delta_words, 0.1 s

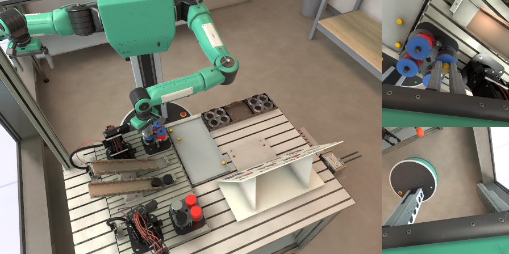R -644 757 922, -1 100 1, -98 -1 -21, 110. L -198 980 745, 0 100 0, -69 0 -72, 14. Base. Camera 1926, -1 78 62, 100 1 0

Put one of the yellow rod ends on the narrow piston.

R right 0 L down 6 tipaway 0 close 14 B500500500
